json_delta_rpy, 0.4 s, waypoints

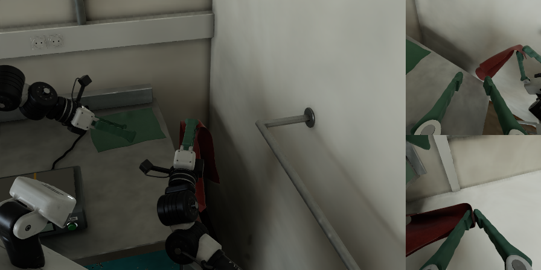R 714 30 1186, 89 39 24, -20 -14 97, 2. L 668 217 1122, 62 -53 -57, -45 -84 28, 54. Camera -129 -471 1878, 70 39 -59, 49 -87 2

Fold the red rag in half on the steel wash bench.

{"right": {"position": {"x": 0.0, "y": 0.1, "z": 0.0}, "grip": 0.00}, "left": {"position": {"x": 0.0, "y": 0.1, "z": 0.0}}}
